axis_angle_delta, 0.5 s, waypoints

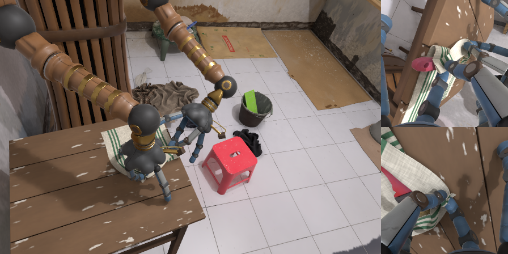R 525 88 743, 0 0 -100, 42 -91 0, 0, tips 0 -7 179, 116 0 177, 0 11 179, -116 0 177. L 453 219 757, 29 -77 -58, 90 0 44, 0, tips 0 14 181, 115 0 177, -1 -4 181, -116 0 177. Camera 934 -37 1540, -53 34 -77, 38 91 15

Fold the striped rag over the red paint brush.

right position: -0.6 0.0 2.3; rotation: -0.02 0.01 -1.00 5.2; thumb: 0.0 2.6 -1.8; index: 0.0 0.0 0.0; middle: 0.0 -3.6 -2.7; ring: 0.0 0.0 0.0
left position: -0.3 0.1 -0.1; rotation: 0.01 -1.00 -0.03 7.1; gripper: 0.0; thumb: 0.0 -1.7 -0.9; index: 0.0 0.0 0.0; middle: 0.1 2.1 -1.2; ring: 0.0 0.0 0.0
